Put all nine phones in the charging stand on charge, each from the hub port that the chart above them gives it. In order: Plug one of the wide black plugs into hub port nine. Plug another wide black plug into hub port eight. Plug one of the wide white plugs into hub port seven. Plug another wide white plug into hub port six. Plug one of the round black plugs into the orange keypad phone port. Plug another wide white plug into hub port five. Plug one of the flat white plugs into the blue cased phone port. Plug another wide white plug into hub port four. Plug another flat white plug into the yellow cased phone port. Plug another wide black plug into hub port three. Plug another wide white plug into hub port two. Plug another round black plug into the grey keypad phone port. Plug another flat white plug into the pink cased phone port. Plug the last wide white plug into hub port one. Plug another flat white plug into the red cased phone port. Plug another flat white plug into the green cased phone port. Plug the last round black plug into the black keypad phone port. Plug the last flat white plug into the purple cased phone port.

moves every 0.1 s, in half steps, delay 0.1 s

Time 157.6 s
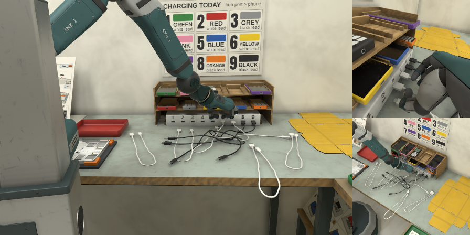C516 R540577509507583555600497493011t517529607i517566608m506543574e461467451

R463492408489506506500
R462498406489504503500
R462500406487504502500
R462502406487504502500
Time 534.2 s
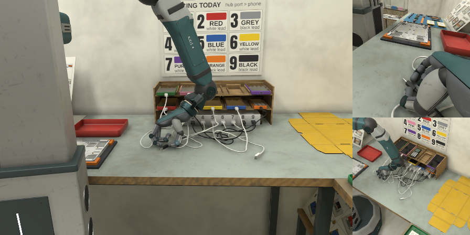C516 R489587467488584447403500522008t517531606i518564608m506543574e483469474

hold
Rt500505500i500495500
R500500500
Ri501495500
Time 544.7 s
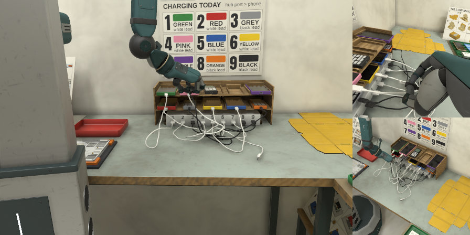C516 R513549492514584553597500474000t516535606i519555608m506545562e475418468

R517494535t503518489i504483487
R506498517500496500500t503515492i503485490
Rt502511495i502489493m500500499
Rt502509496i502490494
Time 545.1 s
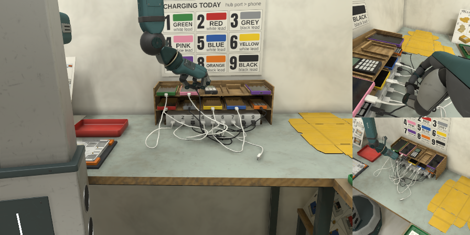C516 R517547500511584553598500479000t516536606i519555608m506545562e473418471

Rm501500500
Ri499491494m500500501
hold
hold
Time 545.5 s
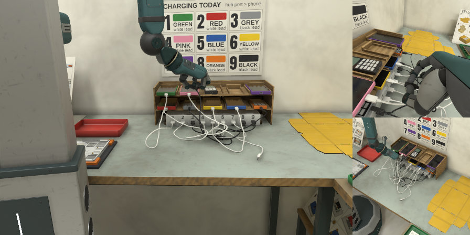C516 R517548500511584553598500479000t517536606i520555608m507545562e473418471

B495500500
B484500500
B468500500
B455500500
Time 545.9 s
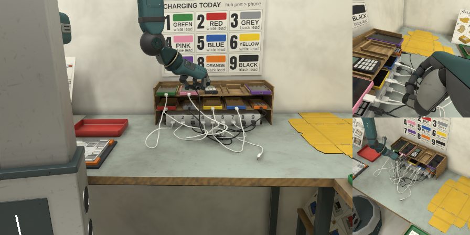C516 R517548499511584553598500479000t516535607i519555608m506545562e474418468

B447500500
B445500500
B448500500
B457500501
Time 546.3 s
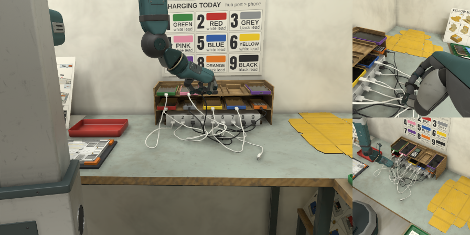C516 R520548476511584553598500479000t516536607i519555608m506545562e477418447

B470500501
B485500500
R499500504
hold
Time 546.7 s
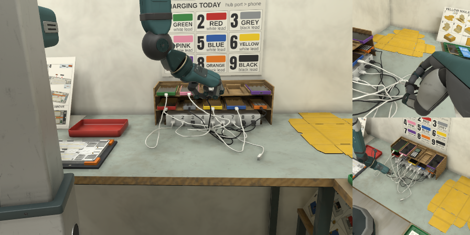C516 R522547462511584554598500479000t516535607i519555608m506545562e479418434

hold
hold
R501500499500500500500
hold
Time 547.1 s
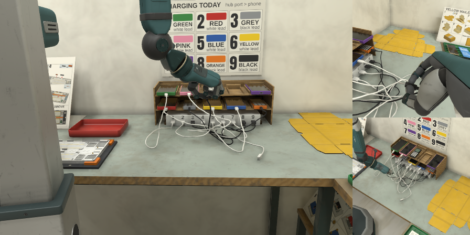C516 R522547463511584553598500479000t516535607i519555608m506545562e479418434

hold
hold
R505500524500496503500
R510502553502494507500
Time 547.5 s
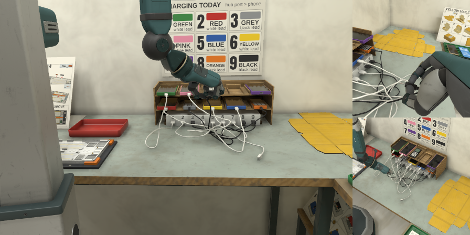C516 R522548463511584553598500479000t516535607i519555608m506545562e479418434

R518502577502492510500
R521502591500490511500t502511494i502490493
R523504598499490513500t502513493i503488492
R521506600500494514500t502515491i503486490
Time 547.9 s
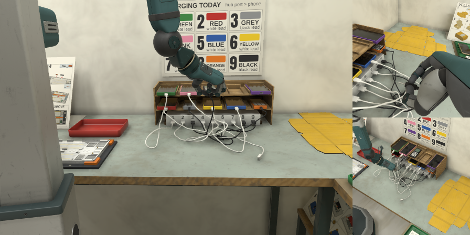C516 R526548478503584554599507485000t516535607i519555608m506545562e476419440

R519512597500496514500t503517490i503485489
R518520594500498514500t503518488i504483487
R517528587502500513500t503520487i504481486
R512530580502502513500
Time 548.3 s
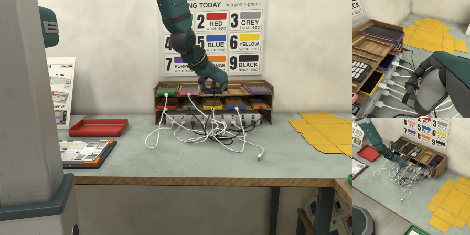C516 R530551499491584554598518489000t516536606i519555608m506545562e474425449

R509524566500500508500
R506516549500498503500
R502508527
Rt503518488i503483487
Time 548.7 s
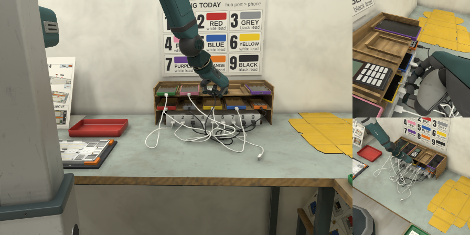C516 R532557514485582555596524489000t516536607i519555608m506545562e474434455

R500500500501500499500t503515491i503486490m500500499
Rt502510494i502490493
Rt502509495i502491494
hold
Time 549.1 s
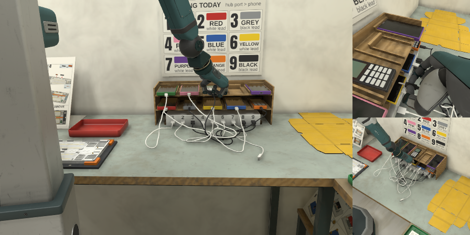C516 R532557515485582555597524490000t516536607i519555608m506545562e474435455

Rm500500501
R500500506500498500500
R500502511
R502502513499498501500
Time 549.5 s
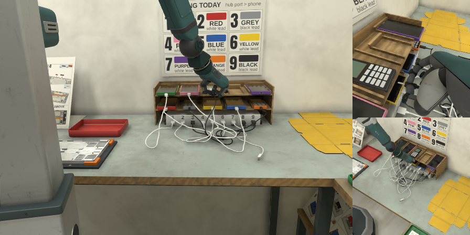C516 R532557515485582555597524490000t517536606i522554608m506545562e474435456

R502500510
R500498506
hold
hold
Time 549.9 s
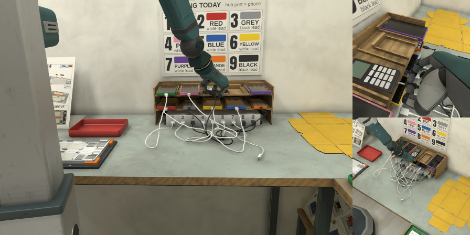C516 R532557517484582554597525491000t517536606i522554608m506545562e474436456

hold
R501502499502506504500
R501506499502510510500
R501504499502508507500
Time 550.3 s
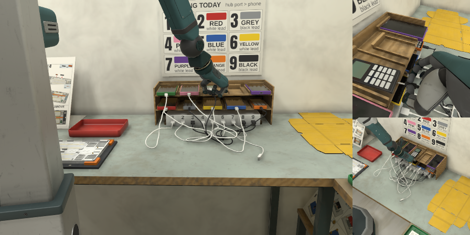C516 R532557517484582555596526489000t517536606i522554608m506545562e474436456

hold
R500500500
hold
hold
hold
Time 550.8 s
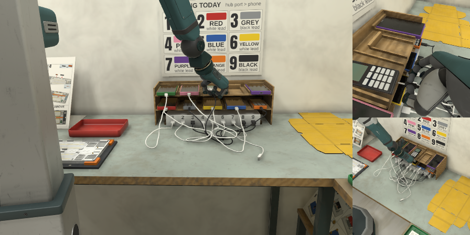C516 R532558517484581556595529486000t517536606i522554608m506545562e474437456

Rt503509495i498492495
R500500500499500501500
R499498501
R499498504
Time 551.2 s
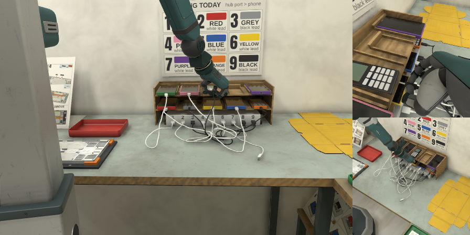C516 R533558517483581556595529486000t518535606i519555608m506545562e474437456

hold
R500500503
R500500503
R500500506
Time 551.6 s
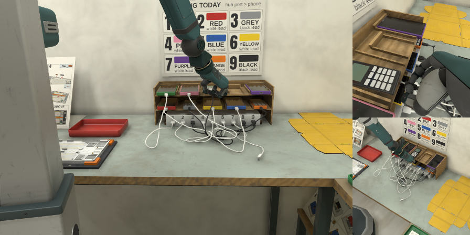C516 R532558518483581556595529486000t518536606i519555608m506545562e474437457

R499500507500498500500
R499500507
R500500506
R502500504
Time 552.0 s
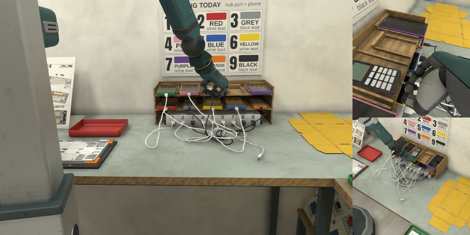C516 R532558519483581556595529487000t518535606i519555608m506545562e473437457

R500500503
hold
hold
R500498497500496497500
R501498496500492492500t500510495
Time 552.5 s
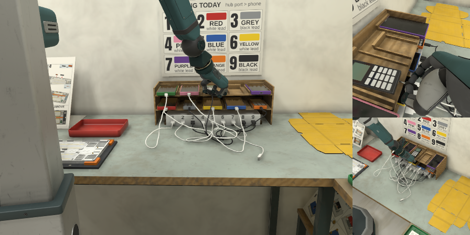C516 R532558520482581556595529487000t518535606i519555608m506545562e473438457

R501496496500488486500
R498496496499484483500
R499496499499484483500
R499498501499486483500
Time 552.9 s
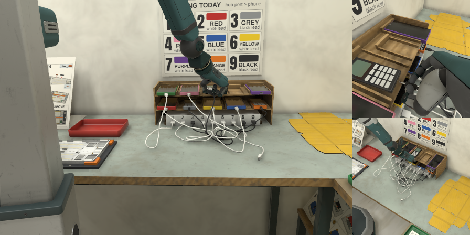C516 R533557519485583554598520495000t518535606i519555608m506545562e473437457

R499500501500492489500
hold
hold
hold
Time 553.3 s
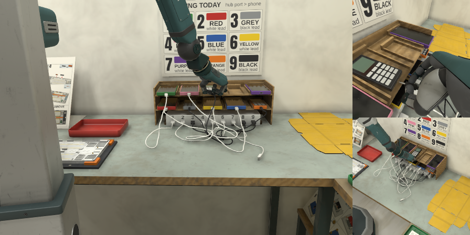C516 R533557519489584553599512502000t518535606i519555608m506545562e473437457

R500500500500500500500
R500500500503502500500
R501500501506506500500
R500500503508506500500
R499500501508506500500
R497500500506504500500
